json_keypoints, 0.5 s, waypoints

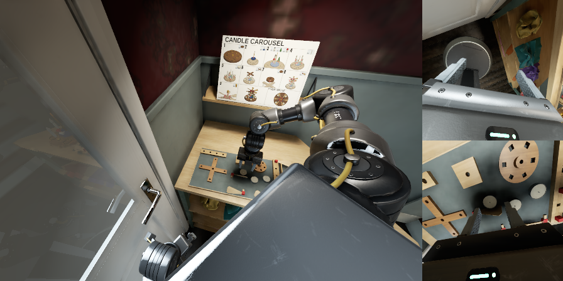R 347 -465 80, 0 0 -100, -83 -55 0, 52. L 253 -18 59, 13 -22 -97, 7 -97 23, 110. Base. Head -38 47. Camera 114 -49 748, 54 -42 -73, -62 -79 0
{"right": {"points": [347.4, -465.2, 200.0, 377.4, -445.3, 79.9, 317.2, -485.1, 80.0]}, "left": {"points": [237.7, 8.5, 175.4, 258.2, -81.1, 74.5, 248.6, 45.0, 44.4]}, "base": [0.0, 0.0, 0.000], "head": [-0.664, 0.814]}

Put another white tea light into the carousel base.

{"right": {"points": [353.8, -459.5, 182.7, 383.9, -439.3, 62.7, 324.0, -479.5, 62.6]}, "left": {"points": [236.9, 7.9, 175.7, 257.5, -81.6, 74.8, 247.9, 44.5, 44.6]}, "base": [0.0, -0.1, 0.000]}
